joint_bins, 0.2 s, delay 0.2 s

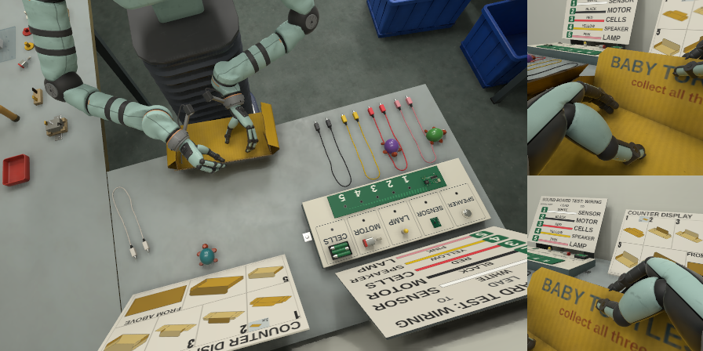R joints 26 30 -51 99 -4 -32 103, 478 -4 76, 27 70 -66, 94 -3 35, 0, tips 20 30 103, 18 46 106, 4 34 102. L joints 21 26 -68 105 115 91 -62, 403 56 13, 59 -47 -66, -69 -72 -10, 60, tips 17 -4 104, 18 -76 105, 6 -76 105. Torso joints 305. Base. Camera 816 71 853, -33 4 -94, 27 96 -6

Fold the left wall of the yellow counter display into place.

145 137 118 128 161 116 135 50 126 121 129 128 136 128 127 138 129 129 126 130 125 128 130 128 191 126 128 128 128 128 128 127 128 128 128 128 128 128
